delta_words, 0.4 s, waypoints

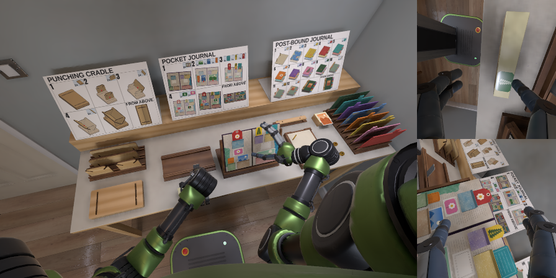R 213 669 407, -76 19 63, 16 -88 45, 126, tips 0 -74 146, 12 73 147, -12 73 147. L -29 830 242, 3 99 -14, -23 14 96, 87, tips 0 54 146, 12 -50 147, -12 -50 147. Base. Camera 1704, 0 85 53, 100 0 0

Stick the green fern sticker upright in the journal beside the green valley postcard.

R right 1 close 1t500500500i500501500m500501500 L up 1 near 3 ccw 1 close 15t500493501i500500500m500500500 B499500500
